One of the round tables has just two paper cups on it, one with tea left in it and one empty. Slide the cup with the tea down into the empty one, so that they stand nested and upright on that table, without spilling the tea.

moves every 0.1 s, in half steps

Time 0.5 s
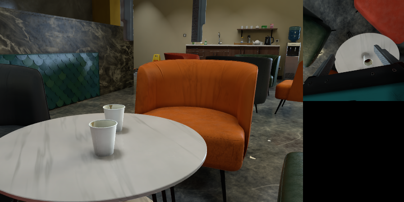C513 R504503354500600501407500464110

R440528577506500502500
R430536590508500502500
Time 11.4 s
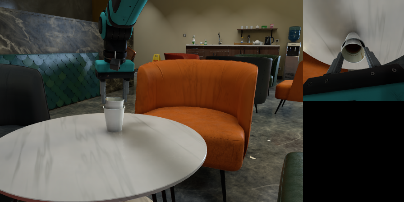C513 R470548443494598517407500464068

hold
hold
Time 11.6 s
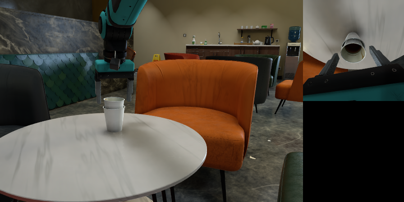C513 R470548443494598516407500464086

hold
R500494500500500500524
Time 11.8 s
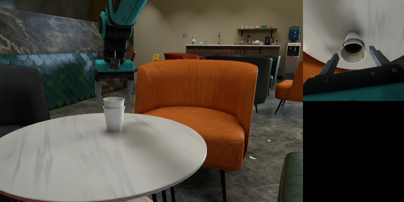C513 R470548443494598516407500464097

R500484500
R502464498
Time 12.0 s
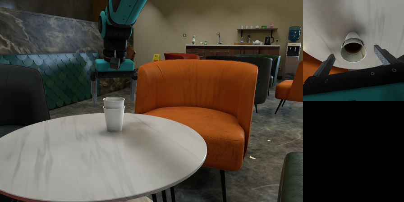C513 R470547443494598516407500464110

R504432492
R506402484
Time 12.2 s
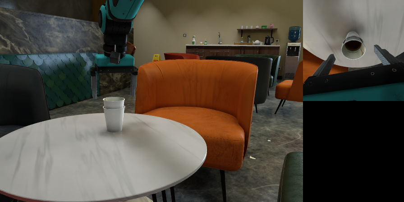C513 R470542443494598516407500464110

R511382472
R515382460
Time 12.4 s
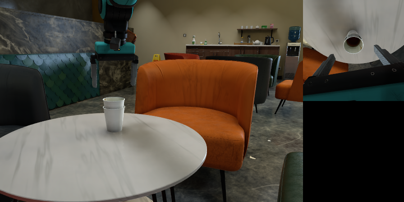C513 R471532441494598517407500464110

R519398450
R521420448
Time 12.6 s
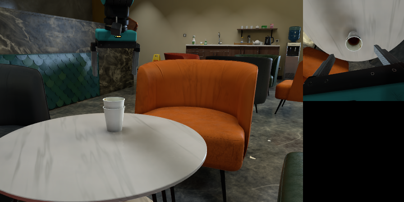C513 R472524437494598517407500464110

R519446456
R515468468
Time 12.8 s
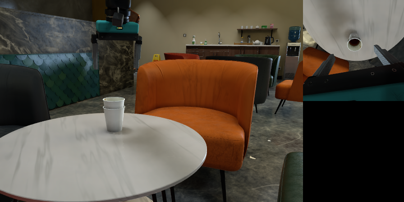C513 R474520433494598517407500464110

R508484482
hold
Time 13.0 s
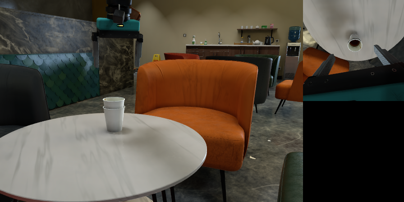C513 R474519432494598517407500464110

hold
hold
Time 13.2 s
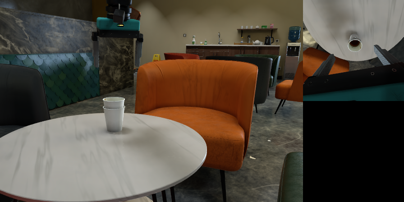C513 R474519432494598516407500464110

hold
hold
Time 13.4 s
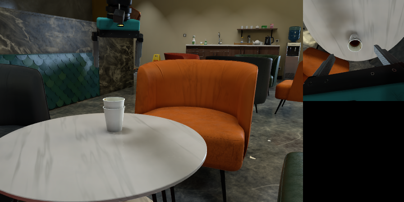C513 R474519432494598516407500464110

hold
hold
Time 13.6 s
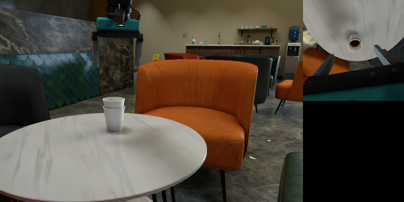C513 R474519432494598516407500464110

hold
hold
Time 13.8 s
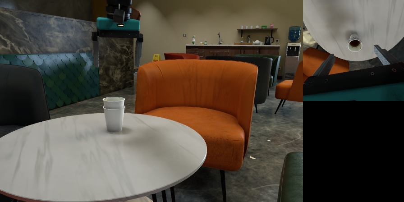C513 R474519432494598516407500464110

done
